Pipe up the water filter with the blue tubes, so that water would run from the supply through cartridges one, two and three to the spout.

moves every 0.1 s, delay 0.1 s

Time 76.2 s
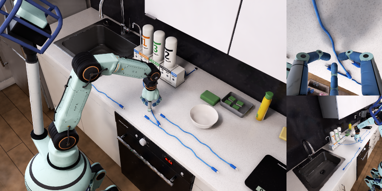C545 R509789513499600500575501433022t500481632i517510632m484510632e441686477

R500511500500508499500
R501511501
R501510500
R500508500
hold
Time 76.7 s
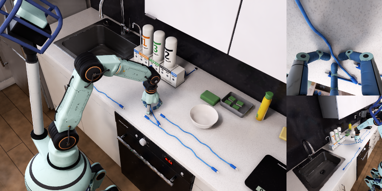C545 R509794513500600500570500428022t500481632i517510632m484510632e442687478

hold
Rt500499501i500500501
Rm499500501
Rt500504501i496498501m503498501
hold
Rt500504500i496498500m504497500
Rt500504500i496497500m504497500
Rt500504500i496497500m504497500
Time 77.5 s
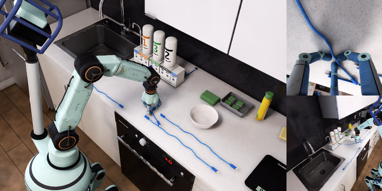C545 R509794513500600500570500428014t500486632i513508632m487507632e442687478

Rt500504500i496498500m504498500
Rt500504500i496497500m504498500
Rt500505500i495497500m505498500
R500498501t500500499m505498500
R499496503t500499499i499499499m506497499
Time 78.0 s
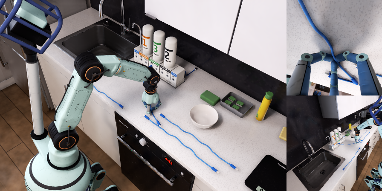C545 R509794514500600500570500428007t500489634i510507634m490505634e442687478

R497496506500498500500t500504497i495497496m505498496
R494498508500496500500t500507496i493496494m506497494
R490500512500495500500t500507497
R488500516500494500500
R486499518500493501500
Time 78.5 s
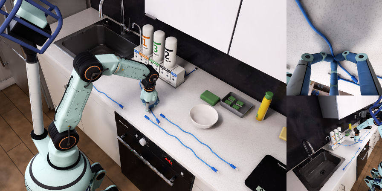C545 R506793518500600500574500432005t500490632i511506634m492504633e441687479

R484499519500493501500m506498496
R484500519501494500500
R486500519501494500500
R488500516500494500500
R491500513500495500500
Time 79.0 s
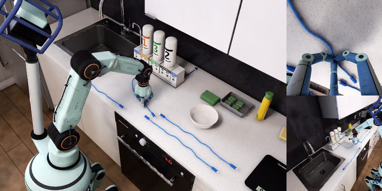C545 R498792528500600500582500442004t500491632i511506634m492504633e438687481

R494502510
R496503506
R498503503
hold
hold
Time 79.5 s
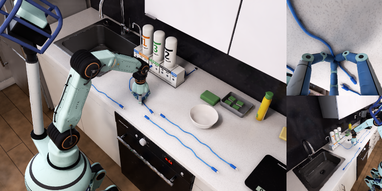C545 R495793532500600500583500445004t500491632i511506634m492504633e438687483

hold
hold
Rt500502498i494497496m504499497
Rt500497499i499499497m499501498
Rt500492500i504502499m494505500
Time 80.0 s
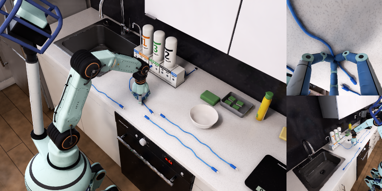C545 R495793532500600500583500445005t500490632i511506633m492504633e438687483

Rt500491501i505504499m492506500
Rt500491501i505505500m492506501
Ri503503500m496503500
Rt500499500m498501500
hold
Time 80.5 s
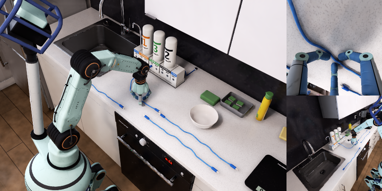C545 R495793532500600500583500445023t500480632i517510632m484510632e438687483

hold
hold
R500498500
R501496499
R502495497500499500500
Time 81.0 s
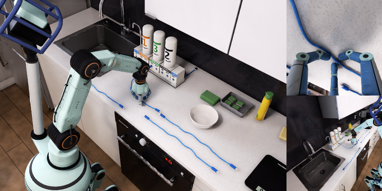C545 R495793532500600500583500445022t500481633i517510632m483510632e438687482

R503496494500498500500
R505498491500498500500
R507499488500498500500
R508500485500497500500
R507500483500497500500
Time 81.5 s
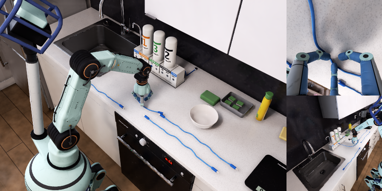C545 R498791526500600501586500448023t500481633i517510632m483510632e438686480

R507501483500497500500
R507501486499497500500
R507501489499498500500
R506502492
R504502495
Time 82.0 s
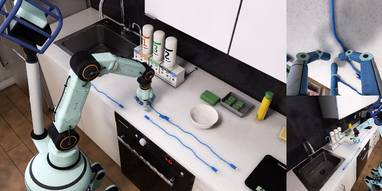C545 R502792519500600500588500452023t500481633i517510632m483510632e439686478

hold
hold
hold
R502499501
R505498501
R508497501500499500500
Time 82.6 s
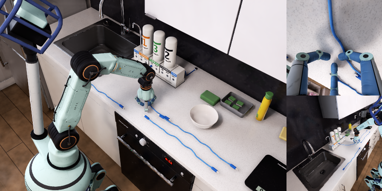C545 R503792519500600500588500452023t500481633i517510632m483510632e439686479

R510497501
R512499500500499500500
R513503498500499500500
R511506498500499500500
R507507498
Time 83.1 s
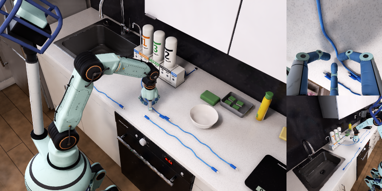C545 R509792519500600500588500453023t500481633i517510632m483510632e443688480

R508503500i500499500
R512500503500501499500
R515500504
R517501503500502500500
R516501503
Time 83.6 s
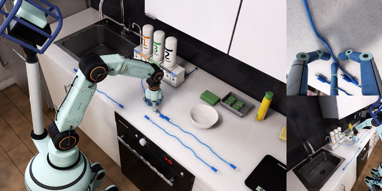C545 R515793520500600500588500453022t500481633i517509632m483510632e448691482

R515501503500502500500
R514501501500502500500
R514500499500503500500
R514499497500504499500
R514499495500504499500
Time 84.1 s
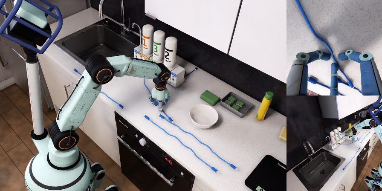C545 R523793520499600500586500449022t500481633i517509632m483510632e453695483

R513500493500504500500
R513500492501504500500
R511500491500504500500
R510500490500504500500
R509501490
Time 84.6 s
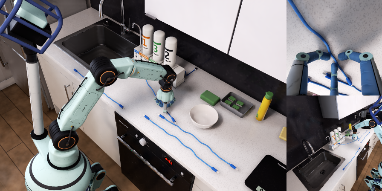C545 R530793516500600500582500442022t500481633i517509632m483510632e457697482

R508501491500502500500
R506500493
R505499495500501499500
R503500497
hold
